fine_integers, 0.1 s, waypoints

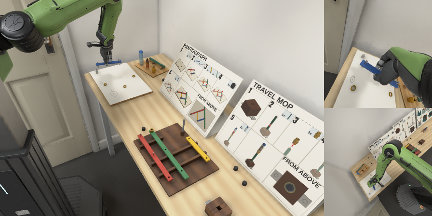R 477 -379 132, 0 1 -100, 100 7 0, 12, tips 16 37 122, 20 64 125, 4 64 124, -12 64 122. Base. Camera -711 -467 755, 76 -15 -64, -19 -98 0
47677,-37870,13198,-21379,-22951,-76,1201,1628,3678,12244,2046,6361,12479,413,6396,12440,-1192,6418,12195,0,0,0

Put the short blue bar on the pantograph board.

46015,-38569,11698,-22555,-21804,-75,0,1826,5882,11248,2000,4554,11784,475,5858,12187,-1261,6277,12106,-36,0,-6
